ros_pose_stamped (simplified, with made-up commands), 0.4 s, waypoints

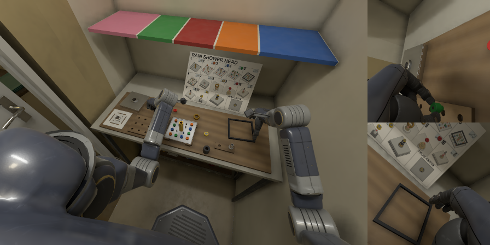R 569 -116 168, 0 0 -100, 98 20 0, 96, tips 15 -12 123, 21 106 124, 4 106 125, -13 107 122, -28 104 102. L 525 382 79, -24 25 -94, -71 -70 -1, 5, tips 15 -31 124, 16 -58 126, 7 -45 63, -10 -43 56, -22 -41 51. Camera 103 29 689, 56 24 -80, 39 -92 0
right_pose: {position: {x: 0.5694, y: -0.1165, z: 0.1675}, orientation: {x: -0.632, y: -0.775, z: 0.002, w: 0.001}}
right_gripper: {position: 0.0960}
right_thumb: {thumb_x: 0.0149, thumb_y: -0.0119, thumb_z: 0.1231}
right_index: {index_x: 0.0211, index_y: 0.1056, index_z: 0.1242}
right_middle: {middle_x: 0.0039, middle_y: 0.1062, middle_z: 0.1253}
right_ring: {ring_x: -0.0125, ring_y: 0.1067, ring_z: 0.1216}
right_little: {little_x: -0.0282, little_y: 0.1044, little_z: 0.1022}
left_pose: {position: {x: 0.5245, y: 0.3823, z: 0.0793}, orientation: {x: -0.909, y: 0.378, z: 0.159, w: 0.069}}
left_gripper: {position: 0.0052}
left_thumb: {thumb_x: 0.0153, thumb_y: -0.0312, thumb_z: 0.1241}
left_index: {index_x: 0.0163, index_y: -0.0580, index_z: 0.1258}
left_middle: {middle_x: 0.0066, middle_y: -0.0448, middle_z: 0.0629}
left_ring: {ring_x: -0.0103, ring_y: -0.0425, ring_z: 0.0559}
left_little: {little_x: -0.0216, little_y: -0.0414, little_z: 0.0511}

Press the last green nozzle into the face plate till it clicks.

right_pose: {position: {x: 0.5694, y: -0.1166, z: 0.1675}, orientation: {x: -0.632, y: -0.775, z: 0.002, w: 0.001}}
left_pose: {position: {x: 0.5569, y: 0.2480, z: 0.0831}, orientation: {x: -0.909, y: 0.378, z: 0.160, w: 0.067}}
left_gripper: {position: 0.0000}
left_thumb: {thumb_x: 0.0162, thumb_y: -0.0411, thumb_z: 0.1214}
left_index: {index_x: 0.0179, index_y: -0.0482, index_z: 0.1225}
left_middle: {middle_x: 0.0066, middle_y: -0.0444, middle_z: 0.0631}
left_ring: {ring_x: -0.0106, ring_y: -0.0430, ring_z: 0.0557}
left_little: {little_x: -0.0210, little_y: -0.0410, little_z: 0.0516}
